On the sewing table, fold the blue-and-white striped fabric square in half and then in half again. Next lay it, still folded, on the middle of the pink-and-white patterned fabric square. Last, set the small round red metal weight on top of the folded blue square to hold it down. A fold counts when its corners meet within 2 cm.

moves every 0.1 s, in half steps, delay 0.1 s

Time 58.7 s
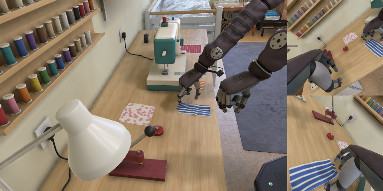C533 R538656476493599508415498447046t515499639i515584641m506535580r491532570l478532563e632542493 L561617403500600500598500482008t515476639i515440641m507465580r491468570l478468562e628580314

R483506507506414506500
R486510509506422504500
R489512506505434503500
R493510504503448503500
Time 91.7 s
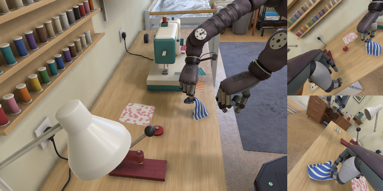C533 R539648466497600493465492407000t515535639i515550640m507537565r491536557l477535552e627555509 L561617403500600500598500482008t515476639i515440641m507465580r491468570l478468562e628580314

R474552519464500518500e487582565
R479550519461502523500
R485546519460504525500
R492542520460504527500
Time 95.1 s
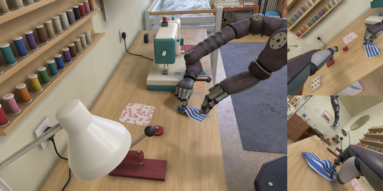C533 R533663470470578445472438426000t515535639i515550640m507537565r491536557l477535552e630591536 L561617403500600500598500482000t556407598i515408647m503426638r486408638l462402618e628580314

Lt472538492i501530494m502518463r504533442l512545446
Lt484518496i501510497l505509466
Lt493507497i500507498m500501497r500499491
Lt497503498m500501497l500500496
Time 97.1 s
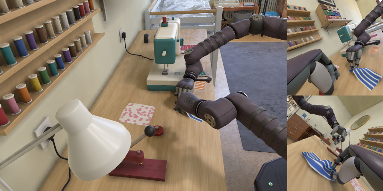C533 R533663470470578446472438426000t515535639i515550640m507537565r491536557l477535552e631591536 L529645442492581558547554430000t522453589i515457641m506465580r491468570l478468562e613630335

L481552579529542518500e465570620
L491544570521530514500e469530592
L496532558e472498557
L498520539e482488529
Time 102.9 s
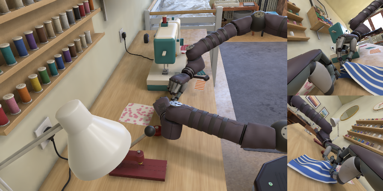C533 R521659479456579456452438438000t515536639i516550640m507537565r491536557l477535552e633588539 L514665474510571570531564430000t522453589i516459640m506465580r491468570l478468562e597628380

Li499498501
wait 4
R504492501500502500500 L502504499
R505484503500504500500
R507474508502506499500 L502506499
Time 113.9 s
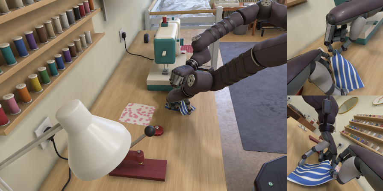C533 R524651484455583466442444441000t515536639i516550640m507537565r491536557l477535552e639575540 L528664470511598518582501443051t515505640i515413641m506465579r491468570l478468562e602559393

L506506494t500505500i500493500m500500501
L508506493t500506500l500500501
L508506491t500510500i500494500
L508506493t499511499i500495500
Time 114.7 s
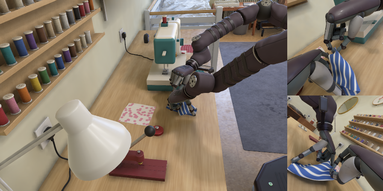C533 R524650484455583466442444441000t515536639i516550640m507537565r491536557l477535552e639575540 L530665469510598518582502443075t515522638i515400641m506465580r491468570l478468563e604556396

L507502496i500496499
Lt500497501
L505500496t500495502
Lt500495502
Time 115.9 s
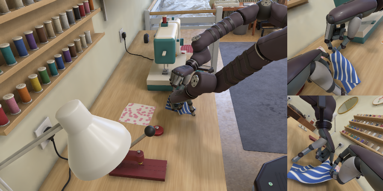C533 R524651484455583466442444441000t515536639i516550640m507537565r491536557l477535552e639575540 L530663467509598519584503445063t515513641i515406641m506465575r491467565l478468559e608552401

R503502497 L473464467509474516500
R503504497 L468466472507474517500
R503504497 L477480480504482511500
L489492493502492506500
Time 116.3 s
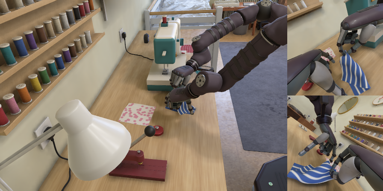C533 R524651483455583466442444441000t515536639i516550640m507537565r491536557l477535552e639576540 L525658463498597524590513458071t515517640i515399641m506465580r491468570l478468563e616548415

L497496497
hold
hold
R501500497 L499496496501498502500
R501504497 L494496494501494504500
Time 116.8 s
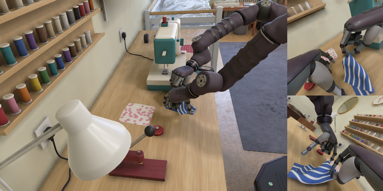C533 R524651483455583466442444441000t515536639i516550640m507537565r491536557l477535552e639576540 L524657463497597525590514459071t515518640i515399641m506465580r491468570l478468563e617548417

R499512496 L477492493505486509500
R497518497 L463490495507480515500
R497518497 L461490502507480517500
R499516496 L470494510505486515500
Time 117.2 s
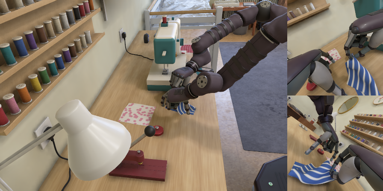C533 R524654483455583466442444441000t515536639i516550640m507537565r491536557l477535552e638578540 L520656462489596527592520467071t515518640i515399641m506465580r491468570l478468563e619551425

L482496508
hold
hold
hold
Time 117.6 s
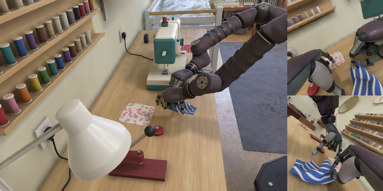C533 R524656483455583466442444441000t515536639i516550640m507537565r491536557l477535552e637579540 L516656464483595528592525471071t515518640i515399641m506465580r491468570l478468563e620553429

R501498497
hold
R501498496
R501498496
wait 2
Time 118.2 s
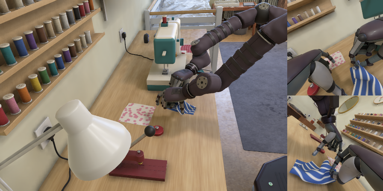C533 R523656483455583466442444441000t515536639i516550640m507537565r491536557l477535552e637579540 L516656464483595528592525471071t515518640i515399641m506465580r491468570l478468563e620553430

hold
L501504510
L498512521
L498520526
L498522521
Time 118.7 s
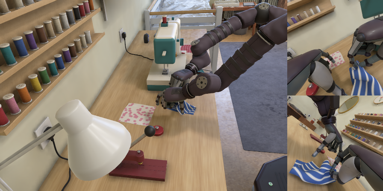C533 R523656483455583466442444441000t515536639i516550640m507537565r491536557l477535552e637579540 L516657466483595528592525471071t515518640i515399641m506465580r491468570l478468563e620556431

L499522511
L499516504
L502510499
L504504499
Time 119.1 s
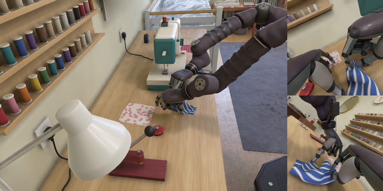C533 R523656483455583466442444441000t515536639i516550640m507537565r491536557l477535552e637579540 L515661468483595528592525471071t515518640i515399641m506465580r491468570l478468563e620559433

L509504495
L517504493
L526504490
L532504488t500502499
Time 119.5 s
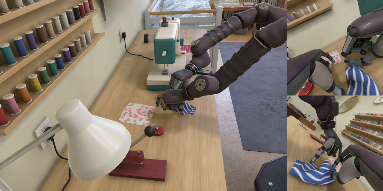C533 R523656483455583466442444441000t515536639i516550640m507537565r491536557l477535552e637579540 L517661468483595528592525471070t515516640i515399641m506465580r491468570l478468563e621557434

L536504487
L537504486t499503499
L536504487e520494517
L534504487t499503499
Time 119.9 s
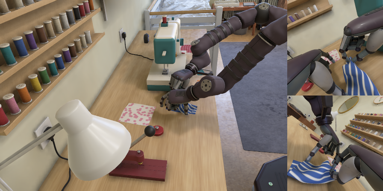C533 R523656483455583466442444441000t515536639i516550640m507537565r491536557l477535552e637579540 L522661466483595528592525471070t516517640i515399641m506465580r491468570l478468563e624555435

L528504489
L522504491t498503499
L515504493
L509504495
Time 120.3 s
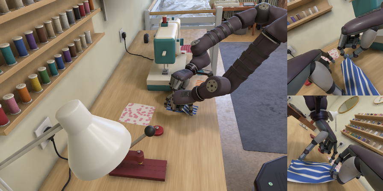C533 R523656483455583466442444441000t515536639i516550640m507537565r491536557l477535552e637579540 L526661465483595528592525471072t516518640i515399641m506465580r491468570l478468563e626553436

hold
hold
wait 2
Lt498501499
hold
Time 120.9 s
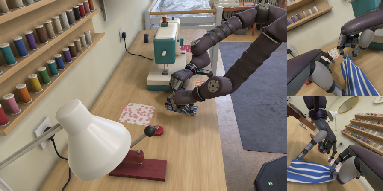C533 R523656483455583466442444441000t515536639i516550640m507537565r491536557l477535552e637579540 L527661465483595528592525471072t515519639i515399641m506465580r491468570l478468563e627553436

hold
hold
hold
Lt498500500
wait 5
Lt498499500
hold
hold
hold
Lt498499501
hold
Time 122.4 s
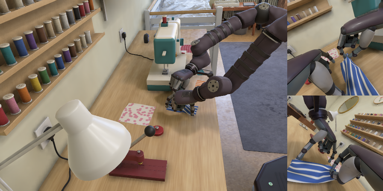C533 R523656483455583466442444441000t515536639i516550640m507537565r491536557l477535552e637579540 L527661465483595527593525471072t515518639i515399641m506465580r491468570l478468563e627553436

hold
Lt498499500
hold
hold
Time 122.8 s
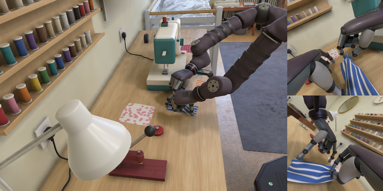C533 R523656483455583466442444441000t515536639i516550640m507537565r491536557l477535552e637579540 L527661465483595528593525471071t515518640i515399641m506465580r491468570l478468563e627553436

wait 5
R499506496500498500500
R496516495500496500500
R492526494502492499500 Lt499498501
R490528495504492499500
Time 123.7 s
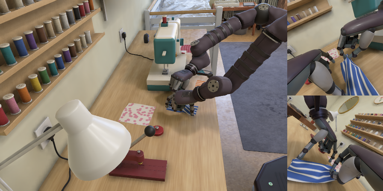C533 R523657482456583465443444440000t515536639i516550640m507537565r491536557l477535552e636581539 L527661465483595528593525471071t515518639i515399641m506465580r491468570l478468563e627553436

R491528492505490496500
R493526492
R496520495503496497500
R501516496 Lt498499500
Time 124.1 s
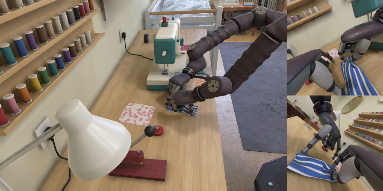C533 R521663481459584465445447436000t515536639i516550640m507537565r491536557l477535552e632584536 L527661465483595527593525471071t515518640i515399641m506465580r491468570l478468563e627553436

R501508497 L506504498
Ri501489496 L511502501
L513502502
L516502503
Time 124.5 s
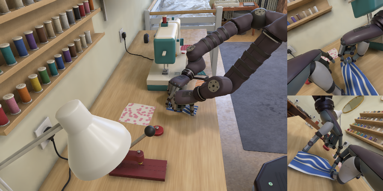C533 R521664481459585465445447435000t515536639i516551640m507537565r491536557l477535552e632584536 L528661465483595527593525471069t514516640i515399641m506465580r491468570l478468563e627553437

L514502506
L514502506t501502499
hold
Lt502502499
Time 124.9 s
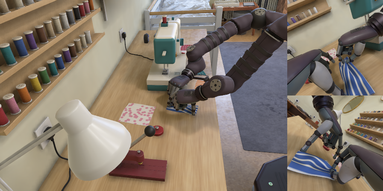C533 R521664481459585465445447435000t515536639i516551640m507537565r491536557l477535552e632584536 L530661466483595527592525471070t513516640i515399641m506465580r491468570l478468563e629553438

hold
Lt502502500
Lt502501500
hold
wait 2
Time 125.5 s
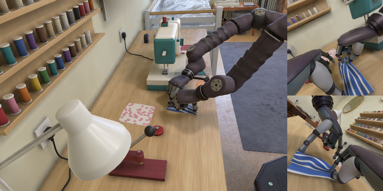C533 R521664481459585465445447435000t515536639i516551640m507537565r491536557l477535552e632584536 L530661466483595527592525471072t515518639i515399641m506465580r491468570l478468563e629553438

Lt501499501
hold
Lt501498501
hold
Lt500499500
hold
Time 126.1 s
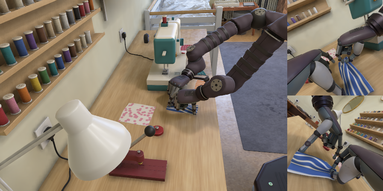C533 R521664481459585465445447435000t515536639i516551640m507537565r491536557l477535552e632584536 L530661466483595527592525471071t516517640i515399641m506465580r491468570l478468563e629553438

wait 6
Lt499499500
hold
hold
hold
hold
Lt500498501
hold
hold
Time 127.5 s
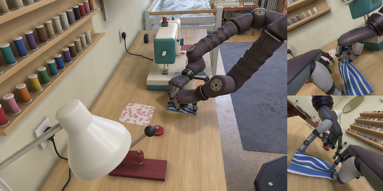C533 R521664481459585465445447435000t515536639i516551640m507537565r491536557l477535552e632584536 L530661466483595527592525471071t515518640i515399641m506465580r491468570l478468563e629553438

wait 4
Lt499498500
hold
hold
hold
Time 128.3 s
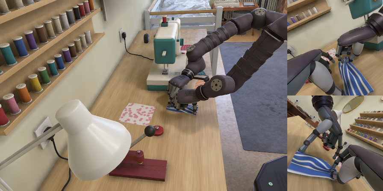C533 R521664481459585465445447435000t515536639i516551640m507537565r491536557l477535552e632584536 L530661466483595527592525471071t515517639i515399641m506465580r491468570l478468563e629553438

Lt499498501
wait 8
Lt499499500
hold
hold
hold
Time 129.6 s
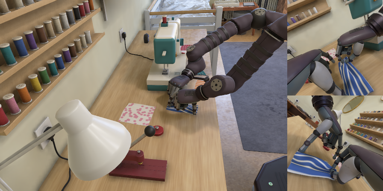C533 R521664481459585465445447435000t515536639i516551640m507537565r491536557l477535552e632584536 L530661466483595527592525471071t515517640i515399641m506465580r491468570l478468563e629553438

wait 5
R502494499502502499500
R503486501503504497500
R506478504506506494500 Lt500498501
R507472508510508493500
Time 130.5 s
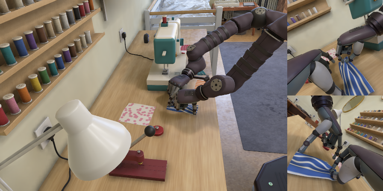C533 R522662482460586467443449436000t515536639i516550640m507537565r491536557l477535552e632581535 L530661466483595527593525471071t515518640i515399641m506465580r491468570l478468563e629552438

R508476512513510489500
R509486514513508489500
R507498515512506490500
R506508511510506491500 Lt499499500
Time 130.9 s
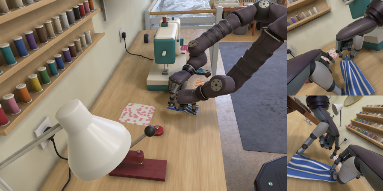C533 R523660485464590476437457435000t515536639i516550640m507537565r491536557l477535552e632572532 L530661466483595528592525471070t515517640i515399641m506465580r491468570l478468563e629553438

R501514504508504493500
R501518497506502494500
R499516496 Lt499500500
R501512496
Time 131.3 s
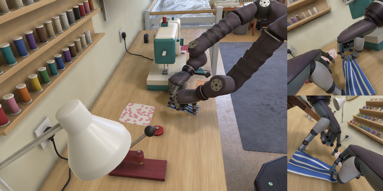C533 R523663486467592480434462435000t515536639i516550640m507537565r491536557l477535552e630571529 L530661466483595528592525471070t515517640i515399641m506465580r491468570l478468563e629552438

R501506496
hold
Lt499501499
hold
Lt499502499
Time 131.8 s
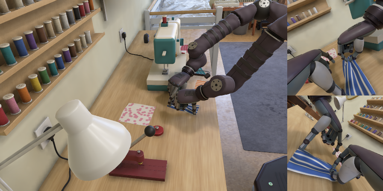C533 R523664485467592480434463435000t515536639i516550640m507537565r491536557l477535552e630571528 L530661466483595528592525471071t515517640i515399641m506465580r491468570l478468563e629553438

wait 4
Lt499500500
hold
hold
Lt499499500
hold
hold
Lt499499501
Lt499498501
hold
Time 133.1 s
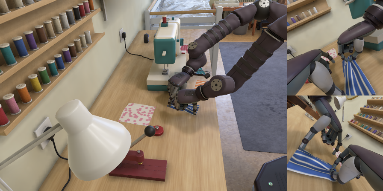C533 R523664485467592480434463435000t515536639i516550640m507537565r491536557l477535552e630571528 L530661466483595528592525471071t515517640i515399641m506465580r491468570l478468563e629553438

hold
hold
hold
Lt499499500
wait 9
Lt500498501
hold
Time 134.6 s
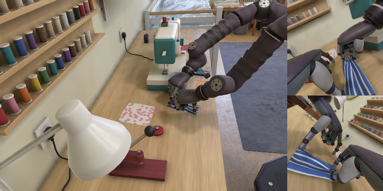C533 R523664485467592480434463435000t515536639i516550640m507537565r491536557l477535552e630571528 L530661466483595528592525471071t515517640i515399641m506465580r491468570l478468563e629553438

R503496495
R503486495
R502474493
R504464494 Lt499499500
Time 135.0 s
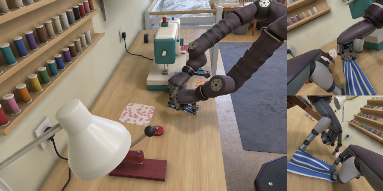C533 R523662485468592480434463435000t515536639i516550640m507537565r491536557l477535552e630570528 L530661466483595527592525471070t515517640i515399641m506465580r491468570l478468563e629552438

R506460494500502500500
R508460493500504500500
R510464493500504500500
R511470494500506500500 Lt499499500
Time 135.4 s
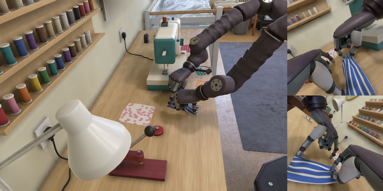C533 R524656484467592480433462436000t515536639i516550640m507537565r491536557l477535552e632564527 L530661466483595528592525471070t515517640i515399641m506465580r491468570l478468563e629552438

R510482497 Lt499500500
R506490498
hold
hold
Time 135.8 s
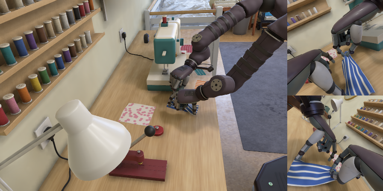C533 R525653484467592481432462437000t515536639i516550640m507537565r491536557l477535552e634562527 L530661466483595528592525471071t515517640i515399641m506465580r491468570l478468563e629553438

L501502497500502500500
L501506504498508494500
R501498497 L501512508496518487500
L500516515491528480500
L500518515489534478500
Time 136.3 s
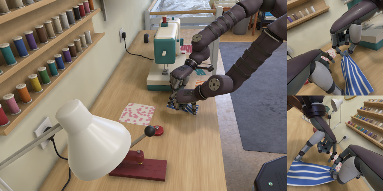C533 R525653484467592481432462437000t515536639i516550640m507537565r491536557l477535552e634562527 L530662468490596527592519465070t514517640i515399641m506465580r491468570l478468563e623551430

L502516514489530480500
R502498499 L503516510492524482500
R508500504502502499500 L504518507493516485500
R511502509503504497500 L499512503494510489500t501501500
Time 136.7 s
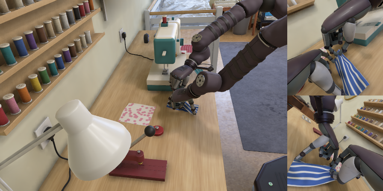C533 R525653484467592481432463437000t515536639i516550640m507537565r491536557l477535552e634562527 L531664470507598520586504449070t514517640i515399641m506465580r491468570l478468563e610552408

R515508514505508496500 L497506499
R518516517505510496500
R519526519504510494500 Li499499500
R516532518506510492500
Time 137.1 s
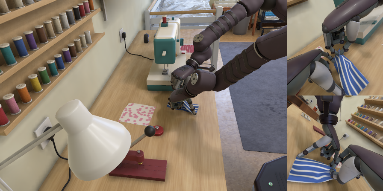C533 R528656487468594485428466440000t515536639i516550640m507537565r491536557l477535552e635560527 L531664470511598518584501446071t515518640i516400641m506465580r491468570l478468563e606555400

R507530510506508492500 Li499498499
R501526502504504494500 Lt500500499i499498499
R493522498503500497500 L503504497i499498499
R491516497502496499500 Lt499500499i499498500
